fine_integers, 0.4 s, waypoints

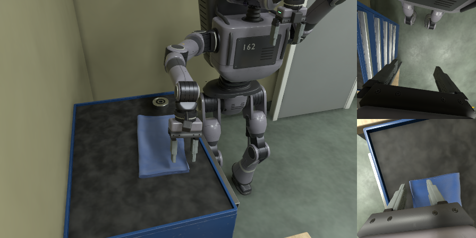R 635 -491 1014, 29 -12 -95, -7 -99 11, 52. L 342 -7 1242, 0 0 -100, 0 100 0, 94. Camera 1252 -670 1620, -79 21 -58, 25 97 0
63468,-49134,101414,29890,-877,4543,5192,34167,-735,124221,7,-31414,13,9400

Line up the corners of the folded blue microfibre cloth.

55299,-49962,103313,29365,5321,3468,4892,34142,-727,124224,7,-31418,15,9400
